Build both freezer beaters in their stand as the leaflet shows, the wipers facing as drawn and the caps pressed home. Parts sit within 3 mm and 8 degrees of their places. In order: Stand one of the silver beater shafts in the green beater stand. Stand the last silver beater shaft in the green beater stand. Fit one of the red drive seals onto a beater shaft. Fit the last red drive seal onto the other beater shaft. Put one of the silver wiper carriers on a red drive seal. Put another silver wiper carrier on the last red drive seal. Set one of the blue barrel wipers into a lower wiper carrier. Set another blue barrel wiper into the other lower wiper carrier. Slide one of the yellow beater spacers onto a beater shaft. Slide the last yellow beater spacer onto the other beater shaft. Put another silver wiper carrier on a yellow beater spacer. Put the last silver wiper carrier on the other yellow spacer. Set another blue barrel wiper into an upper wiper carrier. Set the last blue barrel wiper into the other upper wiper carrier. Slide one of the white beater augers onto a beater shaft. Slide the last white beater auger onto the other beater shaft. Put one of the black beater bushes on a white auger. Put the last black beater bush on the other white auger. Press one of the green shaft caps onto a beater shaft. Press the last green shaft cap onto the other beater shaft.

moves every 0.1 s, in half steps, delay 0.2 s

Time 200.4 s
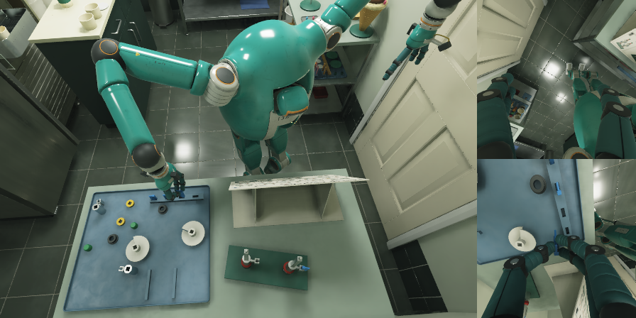C557 R439696338513599497521500598000t500491644i512506646m488509646e403607401 L631643428500600500417500444126t500575645i512426647m488426647e626587503

R527454473501534502500
R532460472501534502500
R538468472503532503500
R540472471504532501500
R540472471502532501500
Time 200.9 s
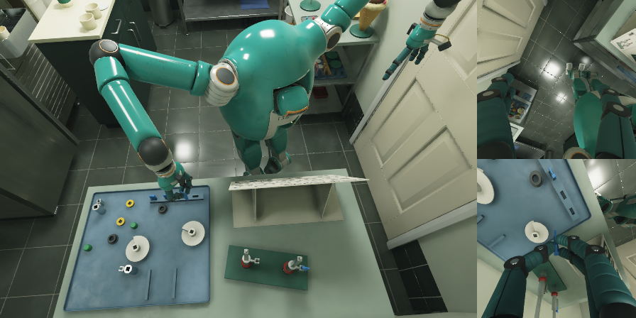C557 R447684331508600496550500586000t500491644i512506646m488509646e405605394 L631643428500600500417500444126t500575645i512426647m488426647e626587503

R539470470502534501500
R539470470504534501500
R539470470504532501500
R539472470503532503500
R537472469503532503500
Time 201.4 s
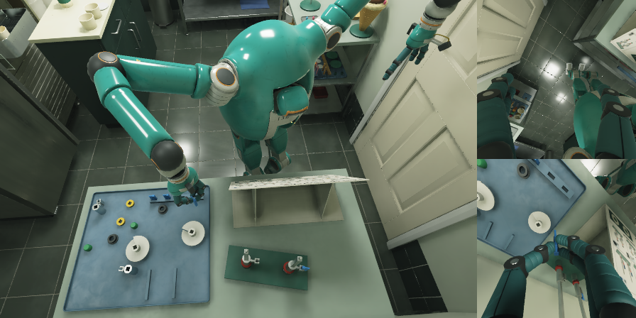C557 R458676323506600496575498567000t500491644i512506646m488509646e408606382 L631643428500600500417500444126t500575645i512426647m488426647e626587503

R537472469502534501500
R537472469502534501500
R539472470501532502500
R541472469503532503500
R539472468503532503500
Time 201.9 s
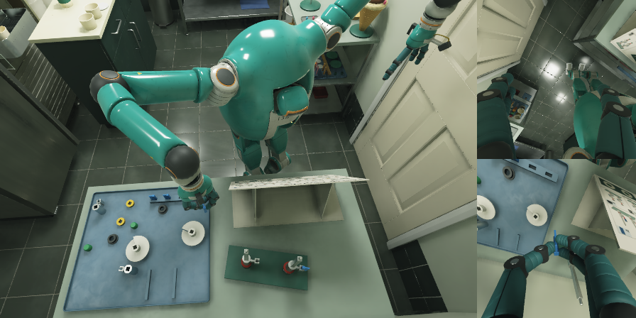C557 R468668314503600497592499540000t500491644i512506646m488509646e413610367 L631643428500600500417500444126t500575645i512426647m488426647e626587503

R539472470502534501500
R538470472502534501500
R534476473501532502500
R532486476499532502500
R530492484498532501500
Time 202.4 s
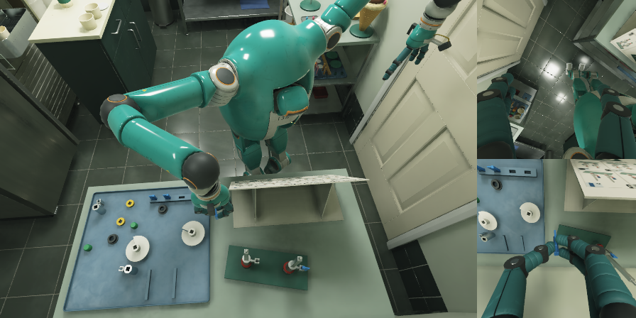C557 R479661306500600500600500510000t500491644i512506646m488509646e421616353 L631643428500600500417500444126t500575645i512426647m488426647e626587503

R527498487497532503500
R526500489495532503500
R526502489495532503500
R526502491496534501500e522500482
R526502489496534501500
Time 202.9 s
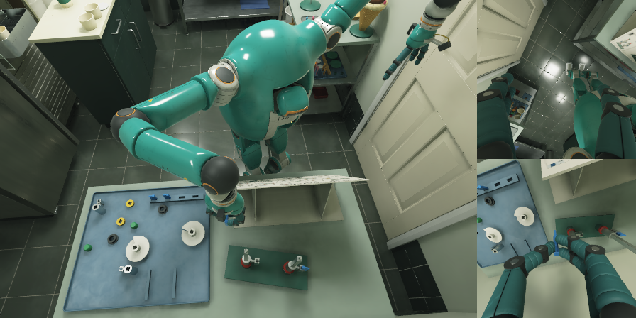C557 R486660302498600497598502479000t500491644i512506646m488509646e428619346 L631643428500600500417500444126t500575645i512426647m488426647e626587503

R526500489496532501500
R526502489497532503500
R526500489497532503500
R526500489496532501500
R526500491496532501500
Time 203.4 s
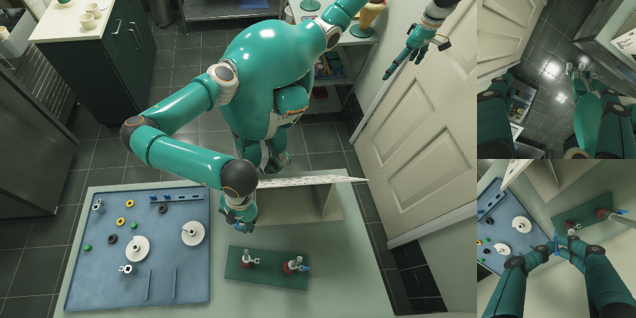C557 R493660299494600495586502449000t500491644i512506646m488509646e435620340 L631643428500600500417500444126t500575645i512426647m488426647e626587503

R526500489497532503500
R528500490497532503500
R528500490496534501500
R526500489496534501500
R524500491495532503500
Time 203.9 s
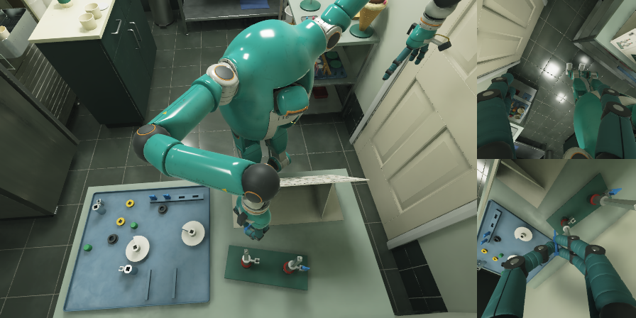C557 R501660296491599493566501425000t500491644i512506646m488509646e443621335 L631643428500600500417500444126t500575645i512426647m488426647e626587503

R522506490495532503500
R519512487496532501500e519498491
R512522487494532498500
R510526486494532498500
R509526486494532498500
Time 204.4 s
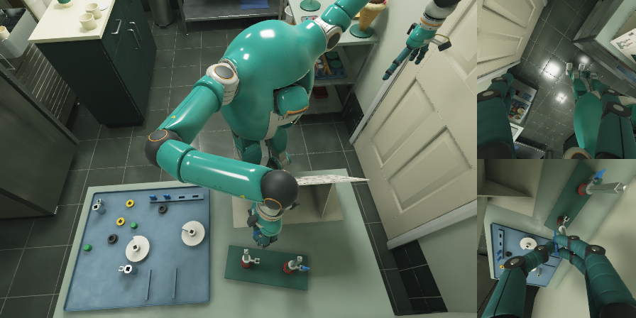C557 R506663293487599493539498408000t500491644i512506646m488509646e449622332 L631643428500600500417500444126t500575645i512426647m488426647e627588503

R509530486494532500500
R509530486492532500500
R510530486492532498500
R510530486494532498500
R508532488494530498500
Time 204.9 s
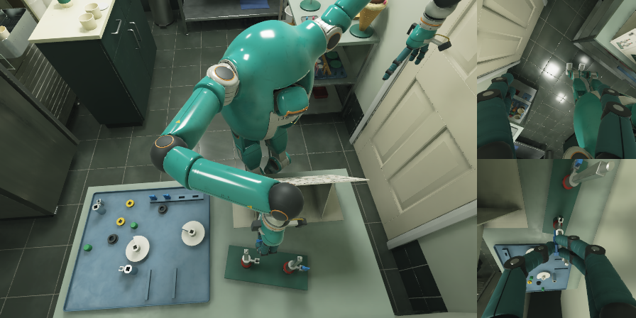C557 R509671289486599490509492401000t500491644i512506646m488509646e452625330 L631643428500600500417500444126t500575645i512426647m488426647e626588503

R504548487496520499500
R496566484498510499500
R491572483
R491568483
R494554486
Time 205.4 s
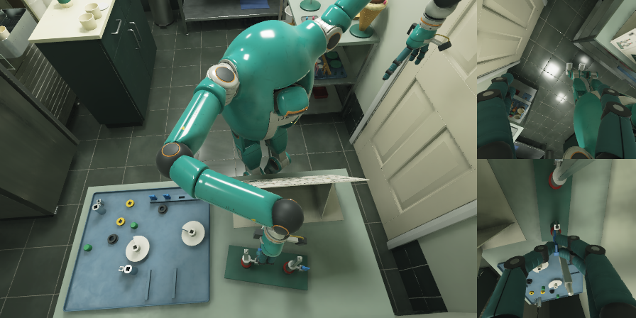C557 R509685285485598490493489401000t500491644i512506646m488509646e453631329 L631643428500600500417500444126t500575645i512426647m488426647e626588503

R497538491
R497518495
hold
hold
Rt500509496i500490496
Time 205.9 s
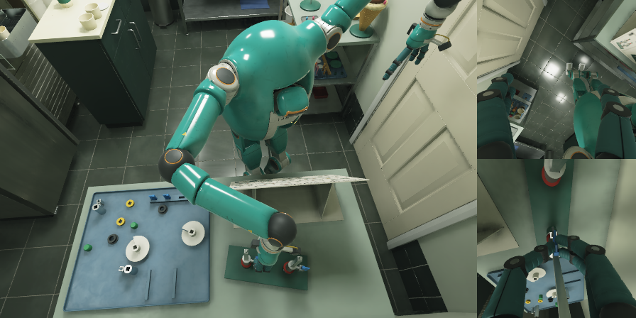C557 R508694283485598490493489401000t500491644i512506646m488509646e453635329 L631643428500600500417500444126t500575645i512426647m488426647e626588503

hold
hold
hold
R502502501
R501504502501496496500
R501506502501494496500
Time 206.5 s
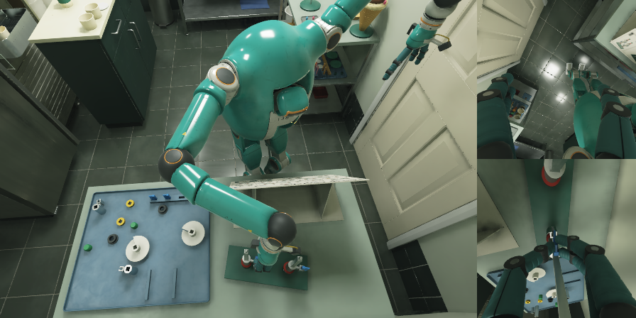C557 R508694283485598490493489401000t500491644i512506646m488509646e453635329 L631643428500600500417500444126t500575645i512426647m488426647e626588503

R501504502
R501504502
hold
hold
R500502500
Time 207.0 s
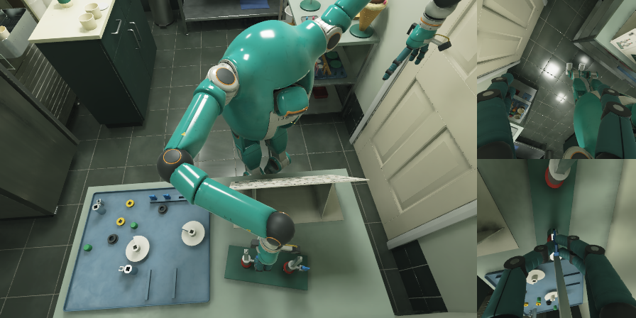C557 R508695284487599490496489401000t500491644i512506646m488509646e452635329 L631643428500600500417500444126t500575645i512426647m488426647e626588503

R500504500
R500504500
R500504500
R500504500
R500504500
R500504500
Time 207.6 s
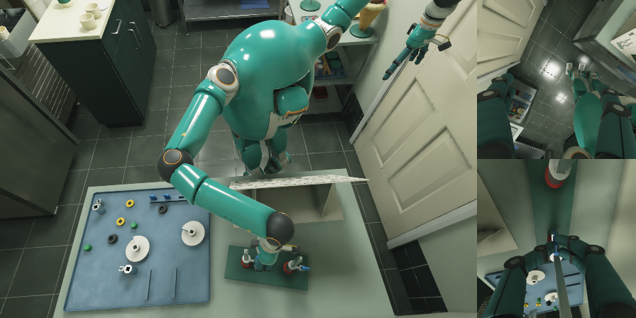C557 R508696283487599490496489401000t500491644i512506646m488509646e452636329 L631643428500600500417500444126t500575645i512426647m488426647e626588503

R498504499
R498504499
R501504498e502494501
R501508498
R500510500
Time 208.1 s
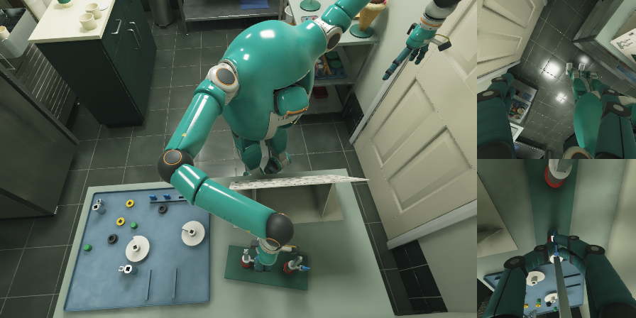C557 R508697283487599490496489401000t500491644i512506646m488509646e453636329 L631643428500600500417500444126t500575645i512426647m488426647e626588503

R499512502
R502510501
R500510500
R500510500
R500510500
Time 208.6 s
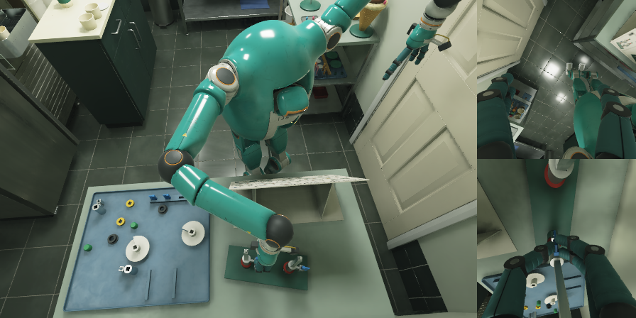C557 R508700283487599490496489401000t500491644i512506646m488509646e453637329 L631643428500600500417500444126t500575645i512426647m488426647e626587503

R500510500
R500510500
R500510500
R500510500
R500510500
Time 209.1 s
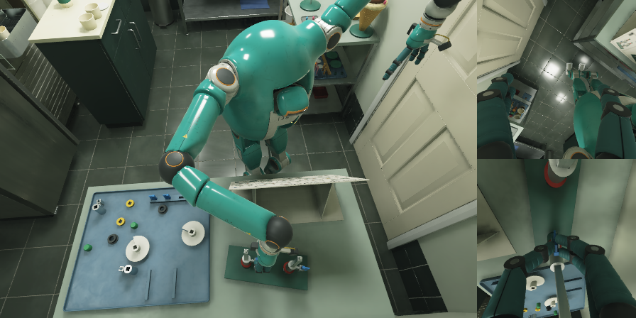C557 R508703283487599490496489401000t500491644i512506646m488509646e453638329 L631643428500600500417500444126t500575645i512426647m488426647e626587503

R500500500
hold
R498500499
Ri500490495m500492497
hold
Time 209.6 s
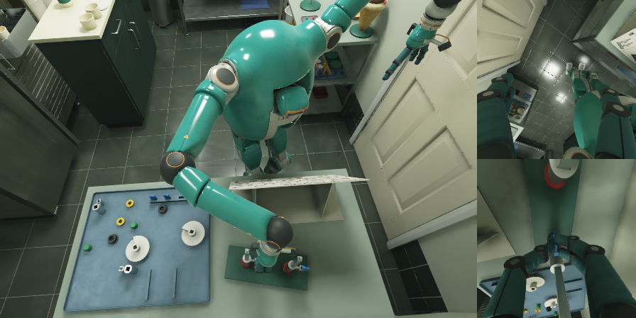C557 R509703283487599490496489401000t500491644i512506646m488509645e453638329 L631643428500600500417500444126t500575645i512426647m488426647e626587503

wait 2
Rt500504499i500495498m500496499
Rt500499500i500501500m500501500
Rt500498500i500502500m500502500
R498502499t500497500i500503500m500503500
Rt500496500i500504500m500504500
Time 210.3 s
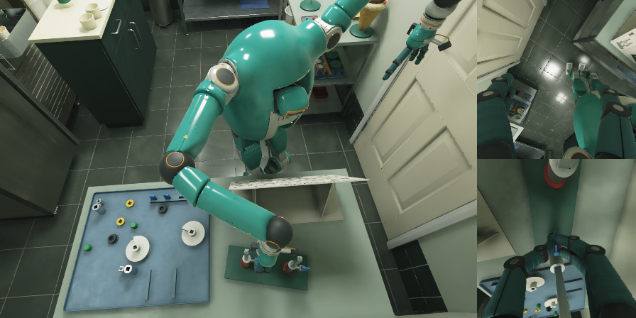C557 R508703283487599490496489401002t500489645i512508647m488510646e453638329 L631643428500600500417500444126t500575645i512426647m488426647e626587503

Rt500491500i500512500m500509500
Rm500507500
hold
Rt500497501m500503501
hold
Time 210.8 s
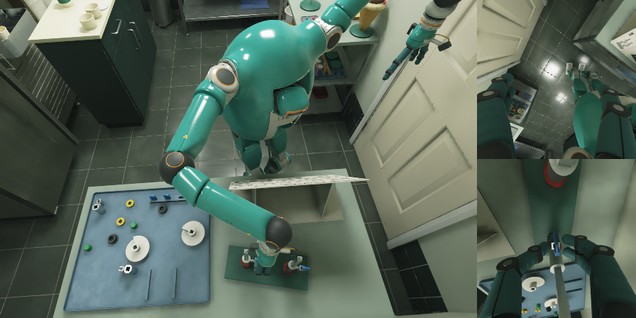C557 R508703283487599490496489401021t500480645i512519646m488518646e453638329 L631643428500600500417500444126t500575645i512426647m488426647e626587503

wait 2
R500494500
R500486500
R499478502
R501474504
R501480504
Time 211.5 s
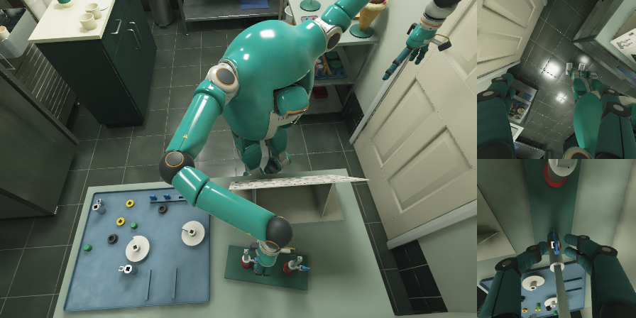C557 R508701283487599490496489401024t500479646i512520646m488520647e453637329 L631643428500600500417500444126t500575645i512426647m488426647e626587503

R499492502
hold
hold
hold
R499484502
R500468506
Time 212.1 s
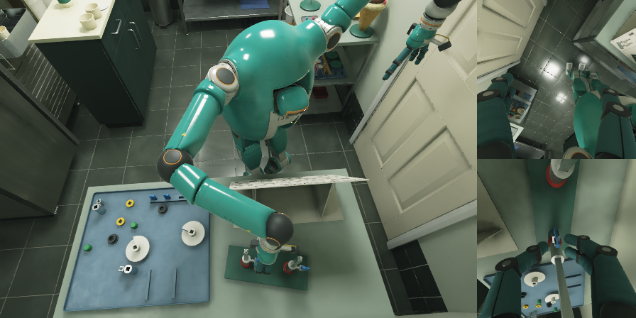C557 R508698284487599490496489401024t500479646i512520646m488520647e452636329 L631643428500600500417500444126t500575645i512426647m488426647e626587503

R503450511
R505440516502500501500
R504428522508498502500
R499422525513496506500
R492420527513494506500
